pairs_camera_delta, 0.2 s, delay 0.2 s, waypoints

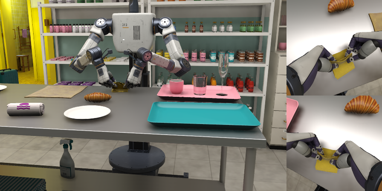R -164 -60 1727, 57 54 62, -5 77 -64, 0, tips 14 36 126, 17 52 126, 7 45 63, -10 43 56, -22 42 51. L -108 -56 1729, -48 53 70, 8 -77 64, 0, tips 14 -38 126, 16 -53 126, 7 -45 63, -10 -43 56, -22 -42 51. Base. Camera 1288, -1 -97 -24

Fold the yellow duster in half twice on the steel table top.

R: position x=+0 y=+7 z=-2 rotation rx=+1.5 ry=-0.5 rz=-0.1 thumb thumb_x=+3 thumb_y=+23 thumb_z=-9 index index_x=+3 index_y=-20 index_z=-9 middle middle_x=+0 middle_y=-1 middle_z=+1 ring ring_x=+0 ring_y=+0 ring_z=+0 little little_x=+1 little_y=-1 little_z=+0 | L: position x=+0 y=+8 z=-3 rotation rx=+1.5 ry=-1.8 rz=-0.9 thumb thumb_x=+2 thumb_y=-22 thumb_z=-9 index index_x=+4 index_y=+21 index_z=-9 middle middle_x=+0 middle_y=+1 middle_z=+1 ring ring_x=+0 ring_y=+0 ring_z=+0 little little_x=+1 little_y=+1 little_z=+0 | base forward=+0 left=-1 turn_left=+0.0
